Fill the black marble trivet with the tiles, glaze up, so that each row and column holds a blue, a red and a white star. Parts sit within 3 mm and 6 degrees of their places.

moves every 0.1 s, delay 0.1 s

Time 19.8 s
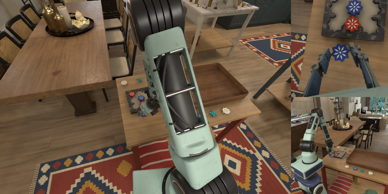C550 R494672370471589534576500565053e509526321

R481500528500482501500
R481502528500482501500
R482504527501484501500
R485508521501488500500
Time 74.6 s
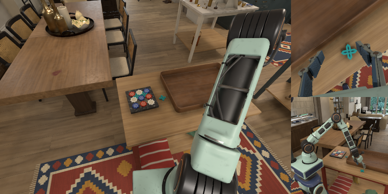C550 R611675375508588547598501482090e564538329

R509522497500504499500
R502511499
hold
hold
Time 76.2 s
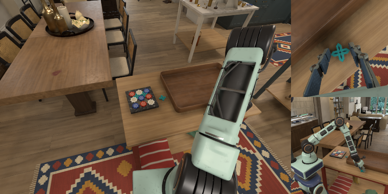C550 R614683374509587548598502478053e567545331

R500495500500500500490
R500485500500499500500
R498472501
R494460502500499500500
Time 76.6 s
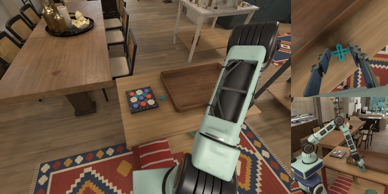C550 R614678374509587548598502479053e566542330

R481463504500497500500
R464477508500495500500
R453492512500494500500
R448498513499494500500
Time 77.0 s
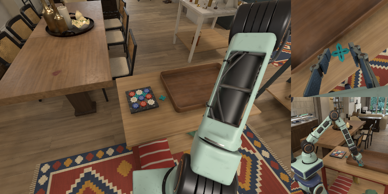C550 R600665378506587549599501485053e557529323

R447500512500494500500
R448500512500494500500
R448500512500493500500
R447500512500493501500
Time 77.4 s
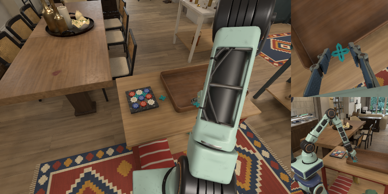C550 R580665382503587549600501493053e548526324

R448500512500494501500
R448500511500494500500
R447500512500494500500
R448500512500494500500
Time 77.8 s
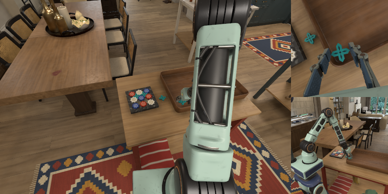C550 R557665387498587549600501503053e536525324

R449500512500494500500
R448500512500493500500
R447501512501493500500
R448501512501494500500
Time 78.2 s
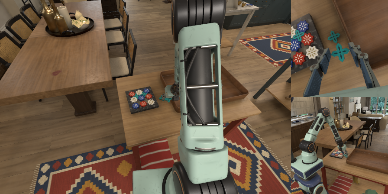C550 R531665393493587548599501513053e522525324

R448500512500494500500
R448499513500494500500
R451504512500494500500
R455514510500494500500
